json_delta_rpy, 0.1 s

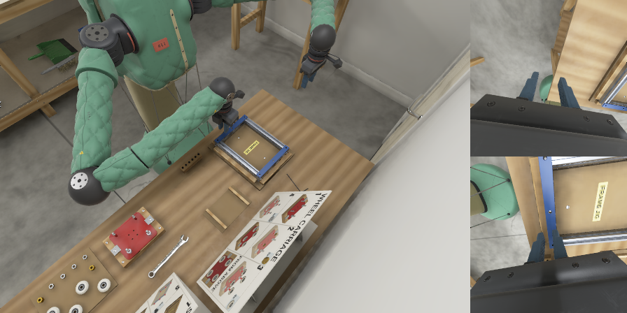R 569 -104 92, 1 0 -100, 99 12 1, 16. L 692 272 151, -1 0 -100, -1 -100 0, 40. Base. Camera 1018 -549 974, -32 37 -87, 74 67 2

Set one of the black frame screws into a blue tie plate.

{"right": {"position": {"x": -4.5, "y": -20.7, "z": 0.0}, "rotation": {"roll": 0.1, "pitch": -0.1, "yaw": 4.0}}}
